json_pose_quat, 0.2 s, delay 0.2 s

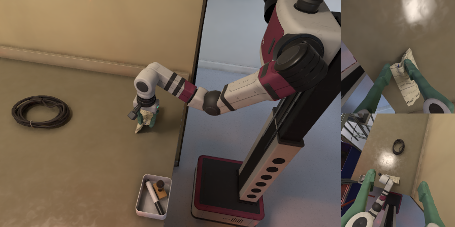R 512 58 638, 50 10 -86, 4 -99 -9, 100. L 495 155 75, 2 0 -100, 99 -12 2, 30. Camera 346 746 812, 6 -66 -75, -99 -16 6
{"right": {"position": [0.512, 0.058, 0.638], "rotation": [0.050, -0.964, -0.008, -0.261], "gripper": 0.100}, "left": {"position": [0.495, 0.155, 0.075], "rotation": [0.007, 0.748, 0.664, 0.005], "gripper": 0.030}}

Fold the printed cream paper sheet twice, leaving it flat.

{"right": {"position": [0.513, 0.059, 0.638]}, "left": {"position": [0.495, 0.176, 0.073], "rotation": [0.016, 0.748, 0.663, 0.015]}}
